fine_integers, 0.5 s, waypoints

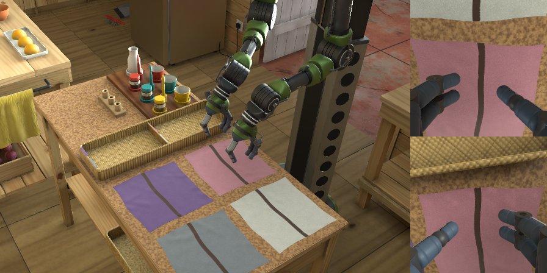R 453 165 98, 0 0 -100, -97 -23 0, 49, tips 0 -34 146, 12 32 147, -12 32 147. L 416 328 92, 0 0 -100, 99 16 0, 45, tips 0 31 145, 12 -31 146, -12 -31 146. Base. Camera 1007 1490 1183, -28 -74 -61, -94 34 3
45297,16460,9764,24609,-19522,4,4917,0,-3387,14583,1152,3243,14652,-1151,3239,14652,41627,32776,9159,-20373,-23892,1,4488,0,3122,14509,1151,-3075,14620,-1151,-3076,14620,0,0,0

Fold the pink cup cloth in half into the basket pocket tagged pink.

45040,17848,1455,24768,-19341,-32,4911,0,-3410,14585,1151,3261,14651,-1151,3255,14641,41673,33435,1502,-20198,-24035,-17,4993,0,3432,14508,1151,-3282,14634,-1151,-3283,14634,4,0,1
